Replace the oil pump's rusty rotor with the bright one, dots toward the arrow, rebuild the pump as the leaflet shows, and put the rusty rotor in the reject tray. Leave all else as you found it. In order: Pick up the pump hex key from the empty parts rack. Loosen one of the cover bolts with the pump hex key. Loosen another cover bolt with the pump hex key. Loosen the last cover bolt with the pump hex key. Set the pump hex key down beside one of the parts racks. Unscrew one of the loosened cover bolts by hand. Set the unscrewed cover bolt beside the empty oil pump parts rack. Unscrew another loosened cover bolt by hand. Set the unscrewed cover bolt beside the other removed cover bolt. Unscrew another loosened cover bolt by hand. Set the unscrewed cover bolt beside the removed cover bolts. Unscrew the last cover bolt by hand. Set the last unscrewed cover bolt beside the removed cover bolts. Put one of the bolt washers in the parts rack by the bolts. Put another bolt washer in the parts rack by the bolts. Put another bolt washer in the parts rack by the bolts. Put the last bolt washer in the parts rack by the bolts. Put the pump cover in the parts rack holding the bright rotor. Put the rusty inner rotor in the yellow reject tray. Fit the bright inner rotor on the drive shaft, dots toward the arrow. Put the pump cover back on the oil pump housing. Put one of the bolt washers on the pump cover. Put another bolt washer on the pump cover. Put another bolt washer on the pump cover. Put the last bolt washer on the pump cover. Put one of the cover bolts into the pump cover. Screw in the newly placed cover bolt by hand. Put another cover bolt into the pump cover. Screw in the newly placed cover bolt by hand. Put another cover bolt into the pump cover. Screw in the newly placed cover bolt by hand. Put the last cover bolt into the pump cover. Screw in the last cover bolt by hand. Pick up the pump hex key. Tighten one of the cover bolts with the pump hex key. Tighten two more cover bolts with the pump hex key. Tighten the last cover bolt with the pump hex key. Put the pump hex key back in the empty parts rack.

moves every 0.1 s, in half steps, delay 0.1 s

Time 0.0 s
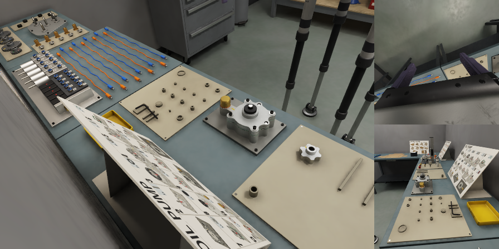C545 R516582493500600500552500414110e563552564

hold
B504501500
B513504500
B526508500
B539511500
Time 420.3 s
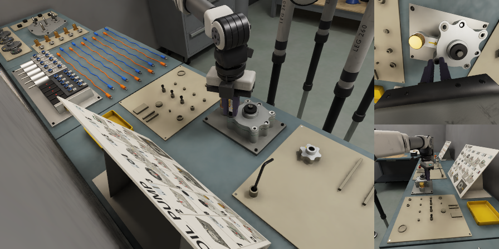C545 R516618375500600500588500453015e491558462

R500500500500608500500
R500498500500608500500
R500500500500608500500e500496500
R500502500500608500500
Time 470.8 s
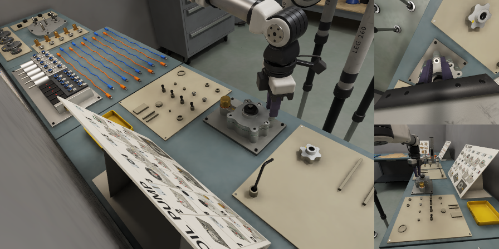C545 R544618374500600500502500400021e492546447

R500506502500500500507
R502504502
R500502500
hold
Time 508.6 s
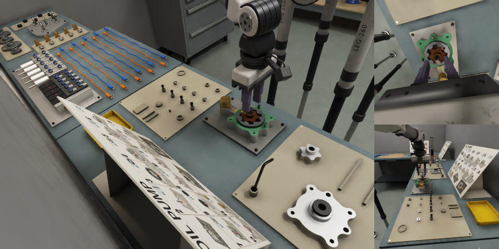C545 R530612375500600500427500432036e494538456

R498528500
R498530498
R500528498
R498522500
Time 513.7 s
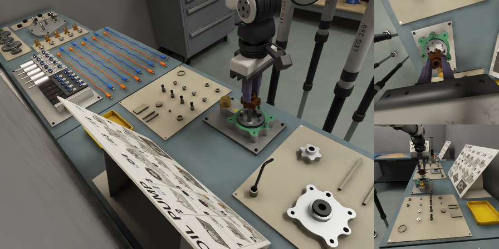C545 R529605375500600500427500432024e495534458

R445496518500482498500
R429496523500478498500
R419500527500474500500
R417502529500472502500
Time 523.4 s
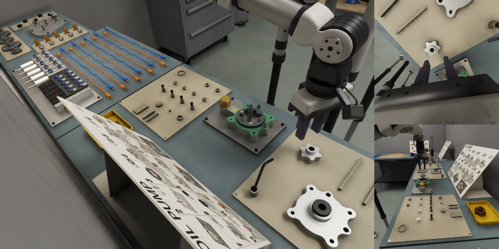C545 R559615347500600501408501462035e502538415

R506536496498502500500
R500520500
R500506502500500500500
hold
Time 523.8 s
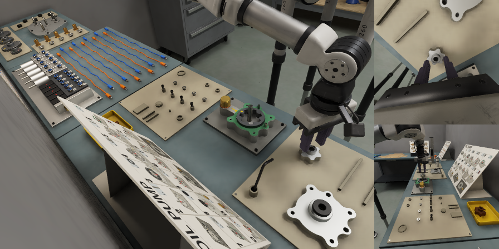C545 R561622345500600500406500465035e503541411

hold
R500504498
R502510498
R502516498
R502518498
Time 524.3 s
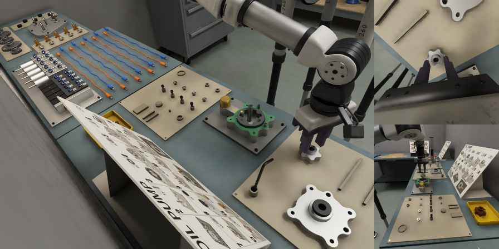C545 R561624345500600500406500465035e503542411

R502514498
R500510498
hold
hold
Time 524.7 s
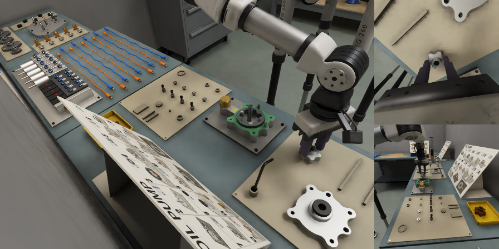C545 R561627345500600500406500465035e503544409

hold
R500500502500500500491
hold
R500500500
hold
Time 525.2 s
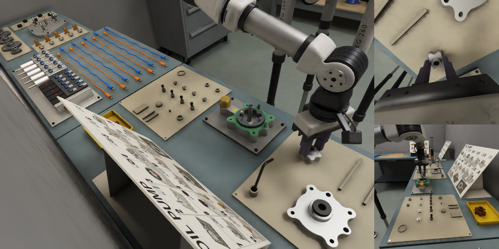C545 R561627345500600500406501465026e503544410

R500500500500500500491
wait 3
R500500500500500500491
hold
hold
R500484500
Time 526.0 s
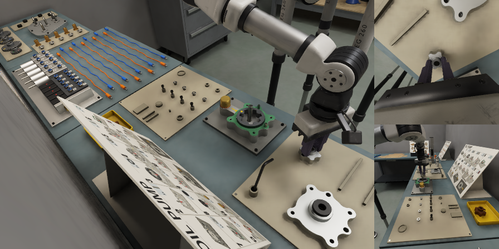C545 R561627345500600500406501465024e503544410

R500464498
R498442500
R494428506500498500500
R479434521500490500500
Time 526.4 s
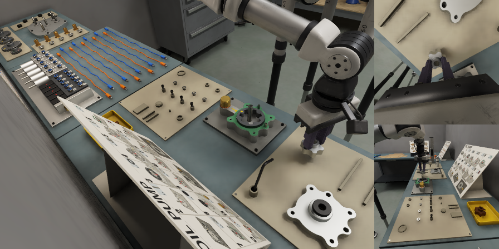C545 R561618345500600500406500465024e503540411

R461448535500484500500
R448458548500478500500
R440464554500476500500
R438470556500476500500
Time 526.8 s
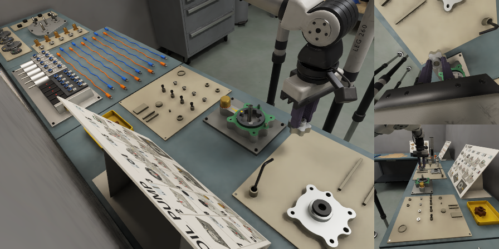C545 R552607353500600500412500452024e499535423

R440476554500476500500
R440486556502478500500
R440492558502482500500
R444498556500486500500
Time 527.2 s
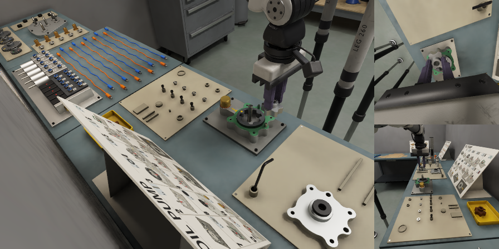C545 R539603366501600500422500438024e495535442

R452504548500488502500
R469514529500492502500
R486518513502496500500
R496514502
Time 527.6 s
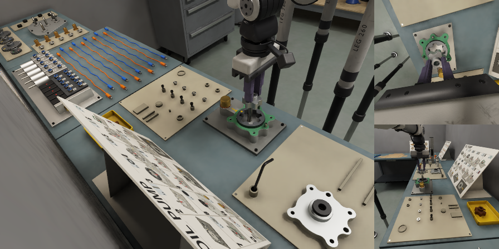C545 R530604374500600500427500432024e494537457

R498504500500500500500
hold
hold
hold
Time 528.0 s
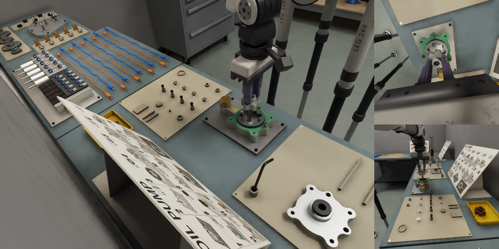C545 R529606374500600500427500432024e494538457

R500500500
R498502502
R498504504
R500504502
R500504500
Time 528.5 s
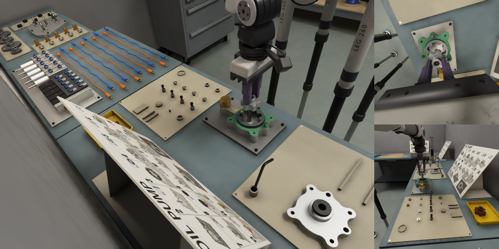C545 R529606375500600500427500432024e494539458

hold
R500502502
R500504502
R500504500
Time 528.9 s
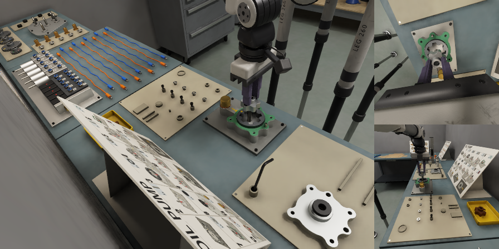C545 R529607375500600500427500432024e494539458

R500502500
R500502500
R500504500
R500506500
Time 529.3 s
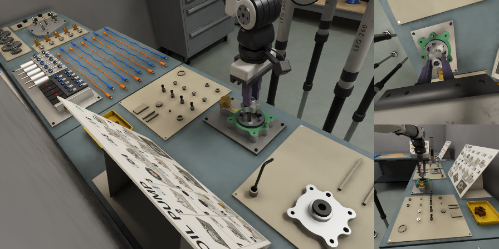C545 R529608375500600500427500432024e493539458

R500508500
R500508500e496512498
R500508500
R500510500
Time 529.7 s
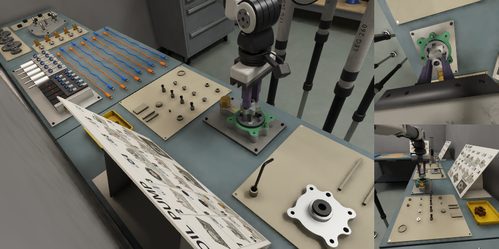C545 R529610375500600500427500432024e493541457

R500510500
R500510500
R500510500
R500510500
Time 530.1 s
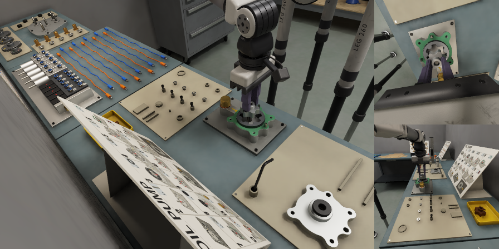C545 R529613375500600500427500432024e492542457

R500510500
R500510500
R500508500
hold
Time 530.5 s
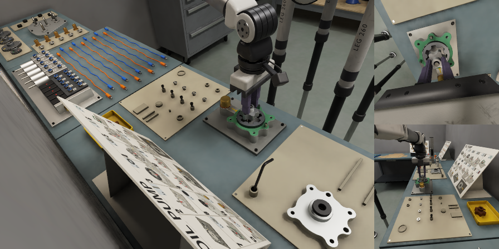C545 R529615375500600500427500432024e492544457

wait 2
R500500500
R500502500
R502504500
R502504500
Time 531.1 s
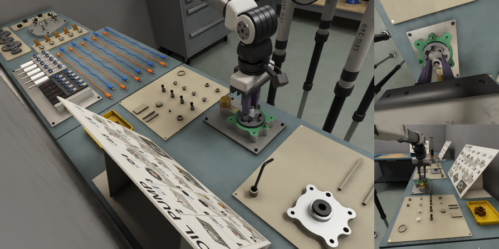C545 R529616375500600500427500432024e492544456

R500504500
hold
R500502500
R500504500
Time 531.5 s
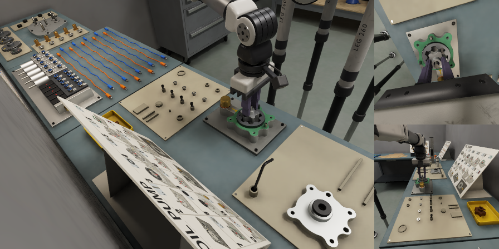C545 R529617375500600500427500432024e492544456

R500504500
R500502502
R500502502
R500502500
